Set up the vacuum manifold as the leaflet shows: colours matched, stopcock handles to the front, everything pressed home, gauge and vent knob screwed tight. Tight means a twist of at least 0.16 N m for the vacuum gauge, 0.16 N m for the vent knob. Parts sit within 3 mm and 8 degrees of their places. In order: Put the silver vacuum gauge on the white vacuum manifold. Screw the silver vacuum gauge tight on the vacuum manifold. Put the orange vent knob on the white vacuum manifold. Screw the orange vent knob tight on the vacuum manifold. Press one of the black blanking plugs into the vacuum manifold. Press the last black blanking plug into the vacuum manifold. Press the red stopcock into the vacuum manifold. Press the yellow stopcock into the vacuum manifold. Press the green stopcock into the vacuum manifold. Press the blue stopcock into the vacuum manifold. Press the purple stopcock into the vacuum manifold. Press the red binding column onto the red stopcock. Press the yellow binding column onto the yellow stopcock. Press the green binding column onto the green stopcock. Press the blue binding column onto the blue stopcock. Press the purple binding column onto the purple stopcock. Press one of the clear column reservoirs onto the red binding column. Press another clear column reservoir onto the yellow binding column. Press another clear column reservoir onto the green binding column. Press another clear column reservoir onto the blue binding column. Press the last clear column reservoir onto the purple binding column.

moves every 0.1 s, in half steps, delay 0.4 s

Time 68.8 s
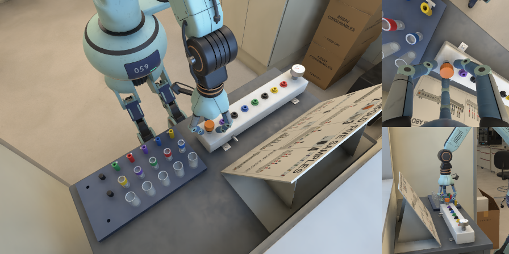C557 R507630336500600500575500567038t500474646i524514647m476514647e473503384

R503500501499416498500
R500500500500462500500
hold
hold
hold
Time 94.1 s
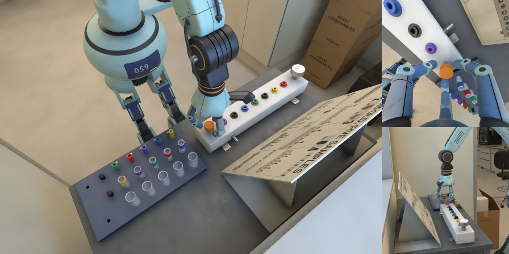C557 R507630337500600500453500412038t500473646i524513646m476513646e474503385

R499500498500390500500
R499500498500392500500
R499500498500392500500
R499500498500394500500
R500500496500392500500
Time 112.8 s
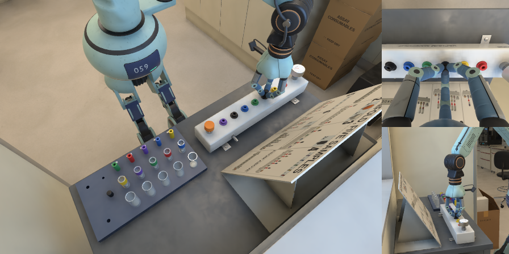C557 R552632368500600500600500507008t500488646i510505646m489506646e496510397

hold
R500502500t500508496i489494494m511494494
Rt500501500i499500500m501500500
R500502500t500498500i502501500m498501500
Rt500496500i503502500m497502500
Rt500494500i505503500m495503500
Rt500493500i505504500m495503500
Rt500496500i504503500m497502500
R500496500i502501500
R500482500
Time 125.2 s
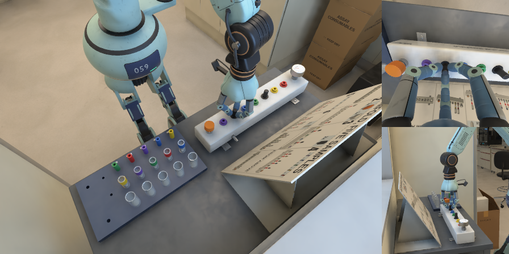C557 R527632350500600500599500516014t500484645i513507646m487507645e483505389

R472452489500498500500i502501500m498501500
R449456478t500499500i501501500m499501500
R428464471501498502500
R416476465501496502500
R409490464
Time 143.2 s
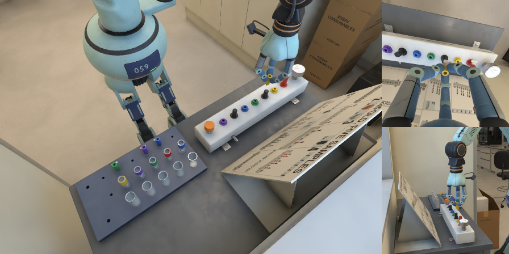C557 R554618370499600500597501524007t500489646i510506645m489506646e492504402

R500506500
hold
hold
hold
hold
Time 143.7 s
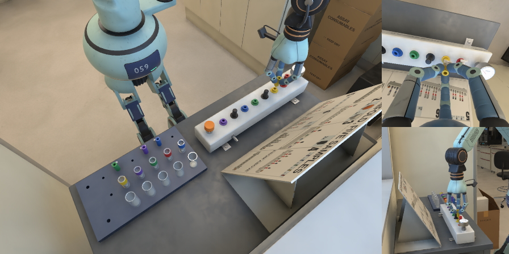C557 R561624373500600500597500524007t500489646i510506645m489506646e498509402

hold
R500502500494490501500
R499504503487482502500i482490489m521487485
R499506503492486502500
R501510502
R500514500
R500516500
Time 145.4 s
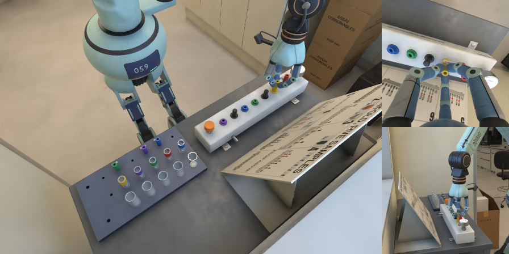C557 R561628374499600495594502533007t500489646i510506645m489506646e500511403

Rt500512494i486493492m516490490
Rt500504498i495498498m506496497
R499500498t500499500i501501500m499500500
Rt500497500i503501500m497501500
Rt500495500i504502500m496502500
Rt500493500i505503500m495503500
Ri505503500
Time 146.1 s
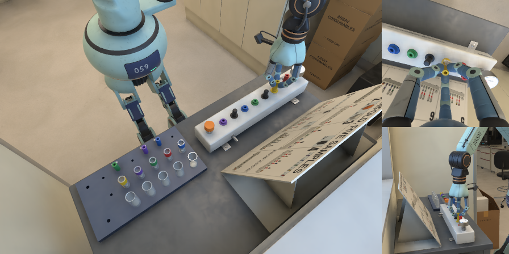C557 R561628374499600494594503533009t500488646i511506646m489506647e500510403

Ri502502500
R501498502
R500484500
R496468497500502500500
R485458492502506499500
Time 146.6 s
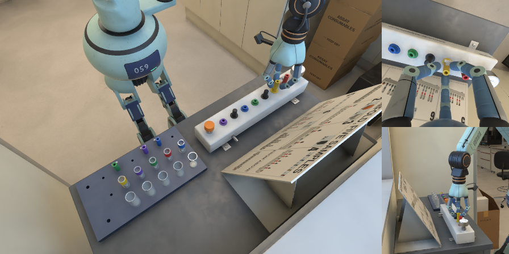C557 R561628373499600494594503533023t500481646i517510646m483509647e500510403

R468458485502508499500
R447466473502508499500
R427478464501508502500
R414488457501508502500
R408492454502510499500
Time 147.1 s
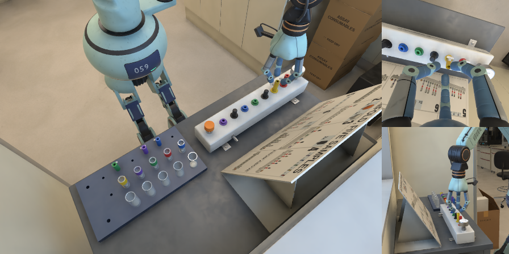C557 R559621372499600495595502530024t500480646i517510646m482510647e497507403

R408496454502510499500
R408500454501508502500
R408502454501508502500
R406504453500510500500
R406508453500510500500
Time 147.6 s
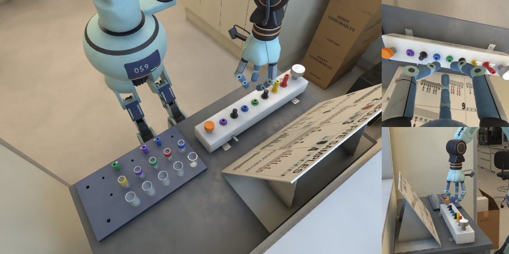C557 R537616361500600496598501522024t500480646i517510646m482510647e483498401

R404510454501508502500
R408510454501508502500
R410510453501508502500
R409512455501510502500
R408514454500510500500
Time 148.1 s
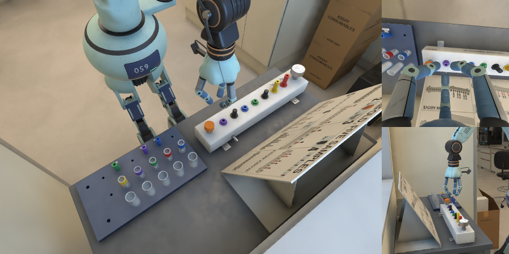C557 R510618348500600497599500514024t500480646i517510646m482510647e471493397

R407514452500508500500
R408514454501508502500
R410516453501510502500
R410518453498510501500
R408518454498508501500
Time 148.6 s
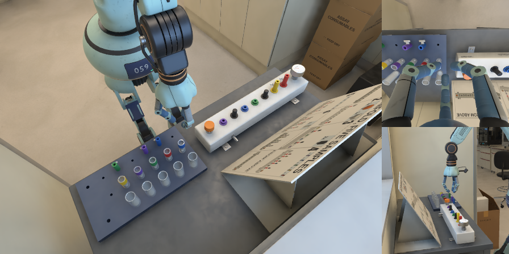C557 R485621336500600499600500505024t500480646i517510646m482510647e462493390

R408520454501508502500
R416522456501510502500
R425522461500508500500
R438522468500508500500
R450524475
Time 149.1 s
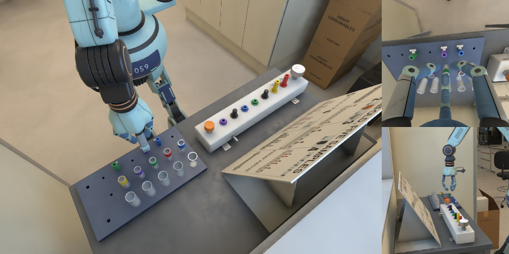C557 R459626323500600499600500497024t500480646i517510646m482510647e452497381

R470522484499504503500
R485520492
R495512498
hold
hold
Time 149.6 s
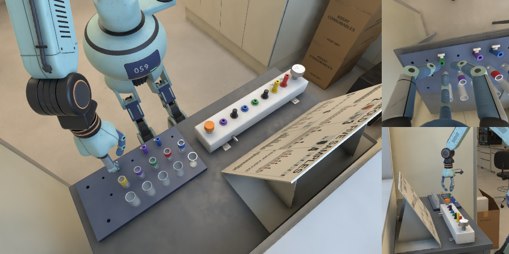C557 R441632314500600500600500490024t500480646i517510646m482510647e444504372

hold
hold
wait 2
R500514500
R500528500
R500532500
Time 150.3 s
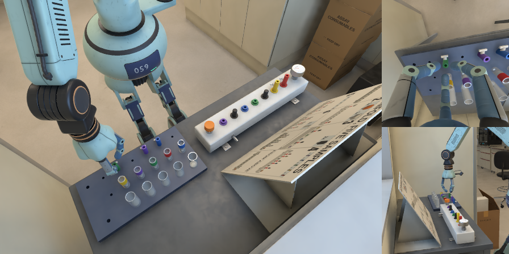C557 R440634313500600500599500489024t500480646i517510646m482510647e443506370

R498524501
R498512501
R500504500
hold
hold
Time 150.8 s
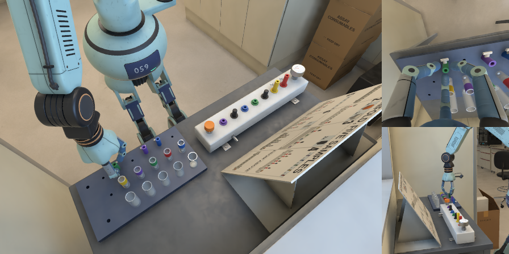C557 R440639313500600500599501490024t500480646i517510646m482510647e443508368

Rt500504501i497498501m505498500
hold
Rt500505500i496497500m505497500
Rt500506500i495497500m505497500
Rt500506500i495497500m505497500
Rt500506500i495497500m505497500
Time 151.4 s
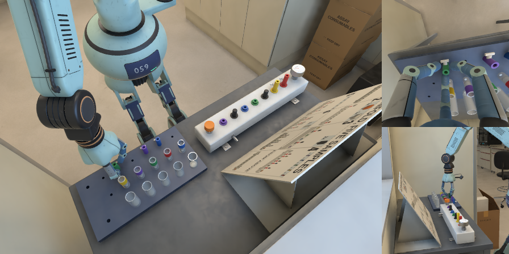C557 R440640313500600500599500489021t500482647i516510647m484509647e443509367

Rt500504498i494497497m506497497
Rt500510494i486492491m514492491
Rt500516490i479488485m521488485
Rt500517489i478487484m521488484
Rt500516490
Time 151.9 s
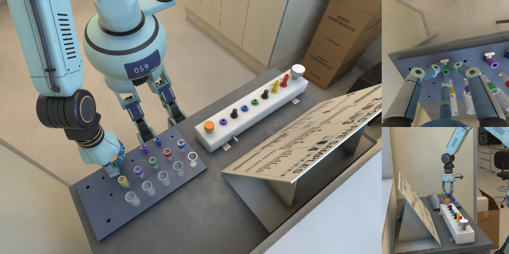C557 R440640313500600500599500489010t500488648i512507648m489507648e443509367

hold
Ri479488485m520489486
hold
hold
R500484500
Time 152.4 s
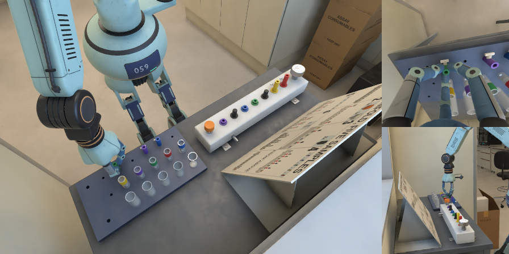C557 R440640313500600500599500489007t500489646i511506647m491505646e443509367

R504468503
R520462510
R543464519
R565464528
R578466537
R587470542
R590476543
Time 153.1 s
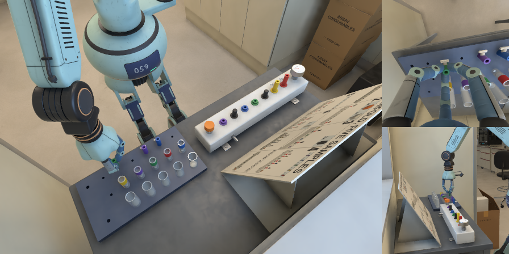C557 R442635314500600500599500489007t500489646i511506647m490505646e444506370

R593478544
R593478544
R594480546t500515491i479487484m520490486
R594482546
R594484546
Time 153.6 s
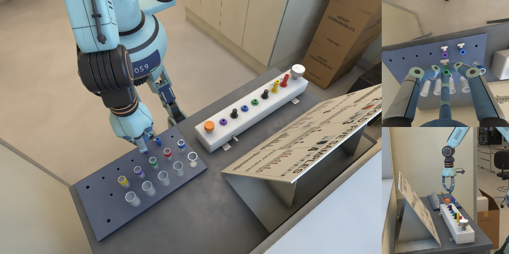C557 R464626324499600500599501489007t500489646i511506647m490505646e454498381

R595484545
R595486545
R594490546
R594492543
R596494542
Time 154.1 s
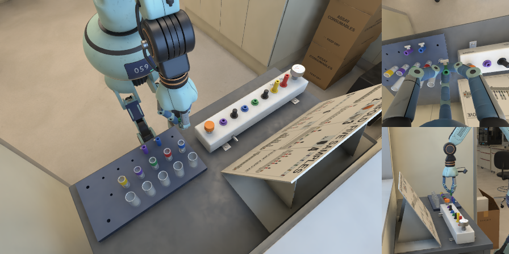C557 R490621337499600500599501489007t500489646i511506646m491505646e463494390

R598496546
R593500544
R586506540
R580510536t500515492i478488485m520491487
R564518531
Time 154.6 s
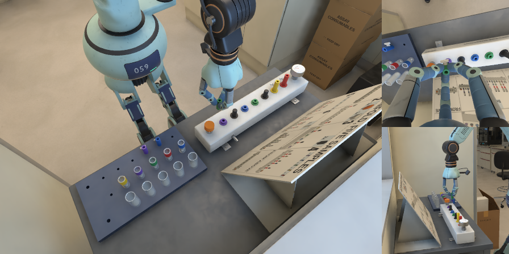C557 R517618349499600500599501489007t500489646i511506646m491505646e474496395

R550524525
R529524515
R512522505
R503514501
R500504500
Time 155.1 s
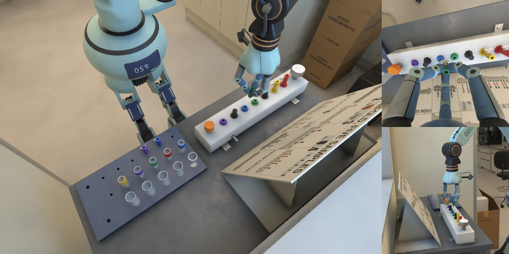C557 R539620360499600500599501489007t500489646i511506646m491505646e485501397

hold
hold
hold
hold
hold
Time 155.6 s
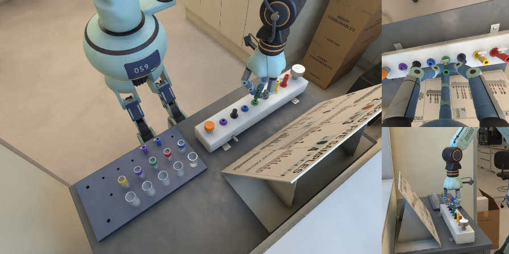C557 R544625362499600500599501489007t500489646i511506646m491505646e489504397

R502502499501500497500
R501504497503500496500
R499508498
R500510500
R500514500
R500516500
R500518500
R500516500
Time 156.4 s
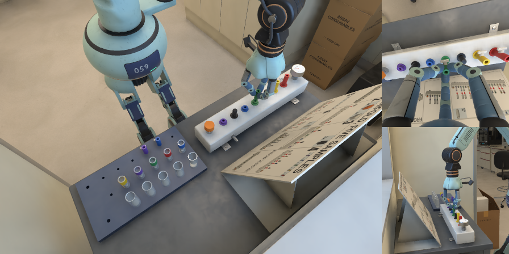C557 R544625361501600501599499489007t500489646i511506646m491505646e489505396

R500514500
R500510500
R500504500
R500496500
R500496500
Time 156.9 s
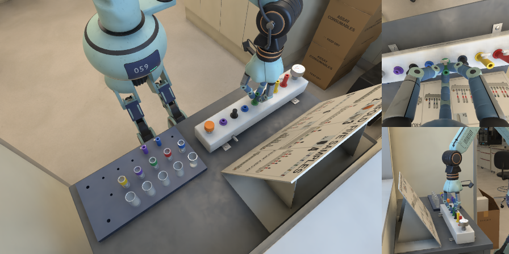C557 R544629361501600501599499489007t500489646i511506646m491505646e490506395

hold
hold
Rt500508496i488493493m511496494
R500500500t500499500i499500500m501500500
Rt500498500i502501500m498501500
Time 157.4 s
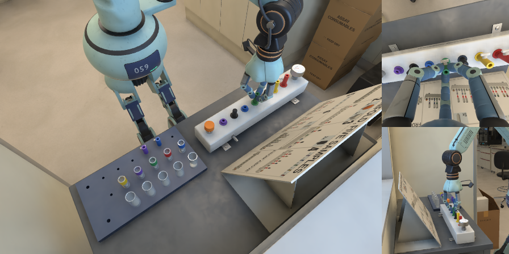C557 R544628361501600501599499489007t500489646i511506646m491505646e490506395

Rt500496500i503502500m497502500
Rt500494500i505503500m494504500
Rt500494500i505503500m494504500
Ri503502500
R500498500i501501500m498501500
R500484500500498500500
R496466497500496500500
R481454494500494500500
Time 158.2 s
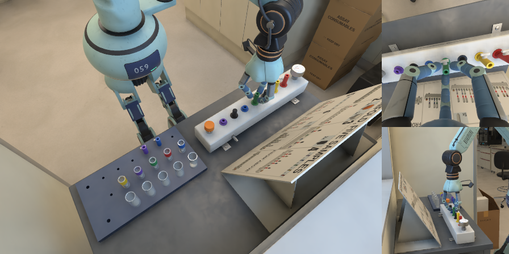C557 R544628361501600501599499489022t500481646i517510647m484509646e490506395

R463450487500490500500
R437460475501488502500
R417472467499488503500
R406488462498490501500
R401500462500490500500
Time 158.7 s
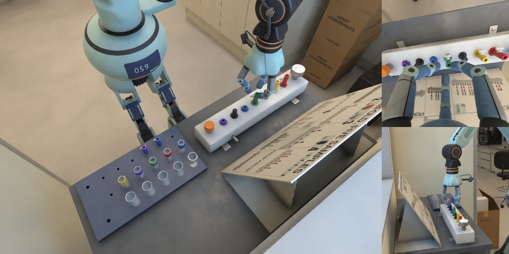C557 R541620360501600501600499493024t500480646i518510647m483510646e487502397

R398508461501488502500
R398514461499488503500
R401518462499488503500
R401522462499488503500
R401528462498490501500
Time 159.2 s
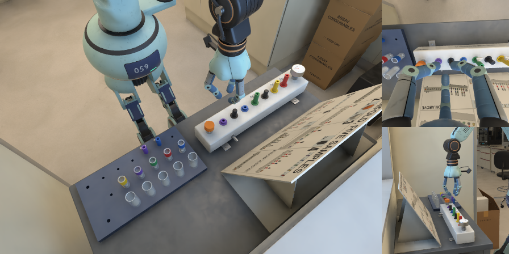C557 R516616351501600501600499504024t500480646i518510647m483510646e473494397

R404532463498490501500
R410534466499488503500
R420534468499488503500
R433536473498490501500
R449534478498494501500
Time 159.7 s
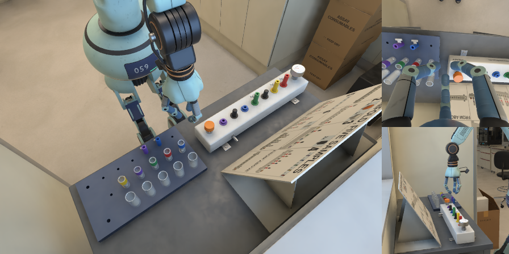C557 R489622340501600501599499515024t500480646i518510647m483510646e463493391

R470530488
R484524494
R495514498
hold
hold
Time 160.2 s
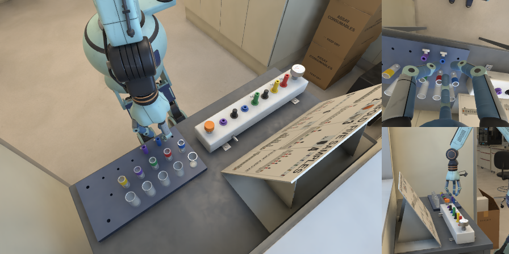C557 R470631333500600500597499524024t500480646i518510647m483510646e457497382

hold
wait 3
R501516502
R501530502
R500530500
R500524500
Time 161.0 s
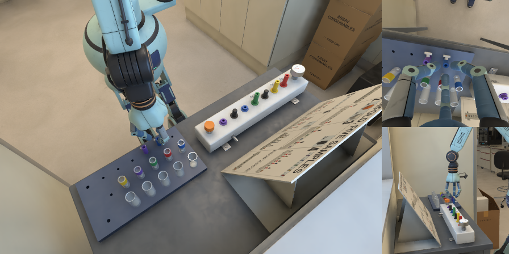C557 R469634332500600500597500524024t500480646i518510647m483510646e457499380

R500514500
hold
hold
Rt500504500i495497500m504498500
hold
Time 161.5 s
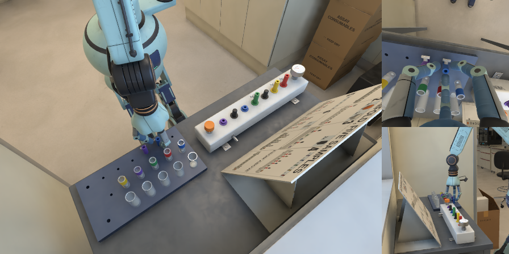C557 R469640333500600500597500524024t500480646i518510647m483510646e458503376

Rt500504500i495497500m504497500
Rt500504500i495497500m504497500
Rt500504500i495497500m504497500
Rt500504501i495497500m504498500
Rt500502499i495497497m504498498
Rt500508495i487493491m512493492
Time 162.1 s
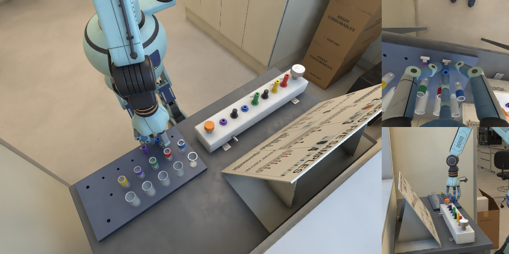C557 R469640333500600500597500524016t500484646i513508647m486508647e458503376

R500502500t500514491i480489485m519489486
Rt500517490i479488485m521488485
Rt500516491i481489487m520489487
R500498500i481488487
R500484500
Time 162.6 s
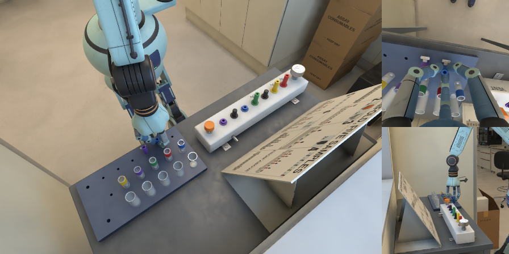C557 R469640333500600500597500524009t500486647i510506647m489506647e458503376

R503470501
R516462506
R533458513
R554458520
R570462524
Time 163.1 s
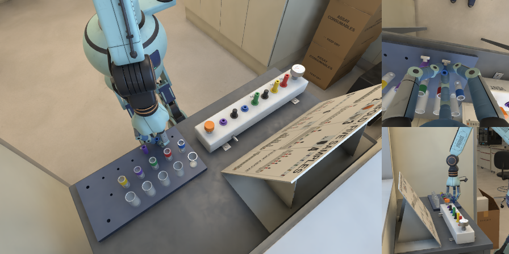C557 R469639333500600500597500524007t500487646i509506646m490506646e458502377

R579466526
R586468529
R589470532
R589472532
R589478532i482487487m519488487
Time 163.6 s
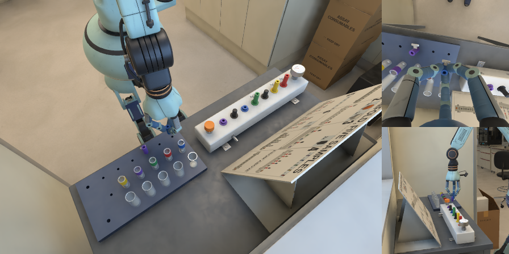C557 R480628337500600499597500524007t500487646i509506646m490506646e461496386

R589482532502498499500
R592486533
R593492535
R582500531
R576506527
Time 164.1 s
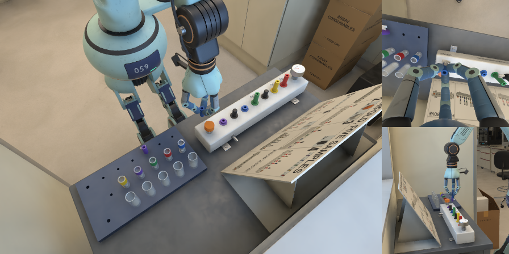C557 R505620345499600499597501524007t500487646i509505646m490506646e469494393

R561516519
R543526515
R521526507
R508522503
R502514499
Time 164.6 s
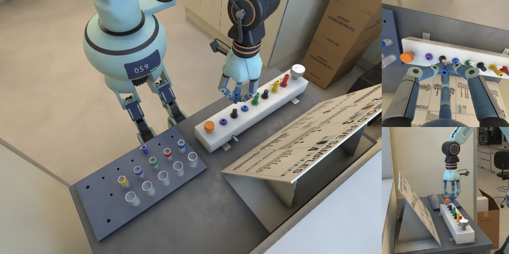C557 R529619354499600500597501524007t500487646i509505646m490505646e480498396

R500504500
hold
hold
hold
hold
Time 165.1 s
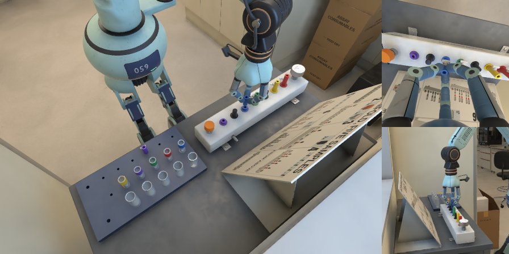C557 R535625356500600500597500525007t500487646i509505646m490505646e485503394

Rt500517491i483488488m518488488
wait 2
R503502501497502504500
R505506502494502505500
R505508502494500505500
R503510501
R500512500
R498516501
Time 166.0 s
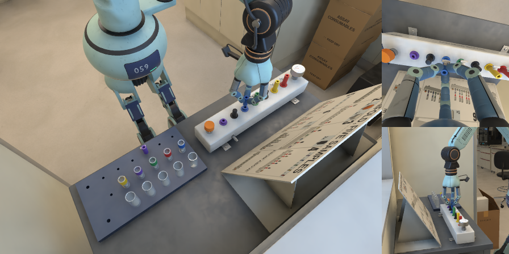C557 R535625356499600499597501524007t500487646i509505646m490505646e485503395

R500518500
R500516500t500517490i483487488m517487487
R500512500
hold
R499504498
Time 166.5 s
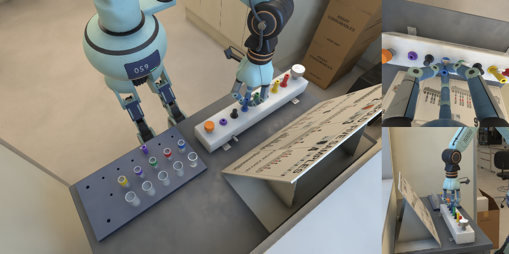C557 R535628356496600497597504524007t500487646i509505646m490505646e487504394

R499496498
R499496498
hold
hold
R500498500t500509496i491493495m509493495
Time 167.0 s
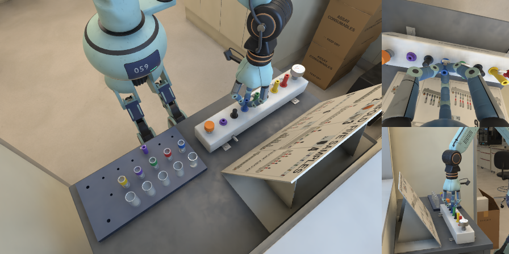C557 R536628356497600497597504524007t500487646i510505646m490505645e488505394

R500500500t500499500i499500500m501500500
Rt500498500i502501500m498501500
Rt500496500i503502500m497502500
Rt500496499i504502499m496502499
Rt500497500
Rt500499500i504503500m497502500
R500498500m497502501
R499486498500502500500t500499501
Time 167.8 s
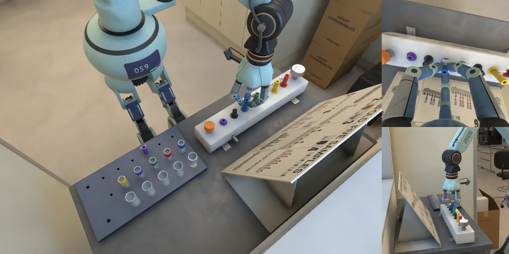C557 R536628356497600497597504524013t500484646i512506646m488507646e487505394

R496470497
R486458494502504499500i501501500
R470454488502508499500
R449458478501510497500
R430466470500512500500
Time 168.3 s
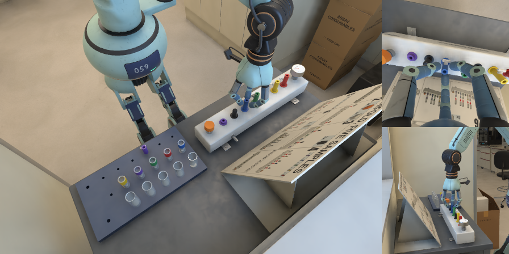C557 R535627356496600497597504523022t500481646i516509646m484509646e487504395

R416482465500512500500
R409494464502510499500
R406502463502510499500
R408510463500510500500
R408514463500510500500
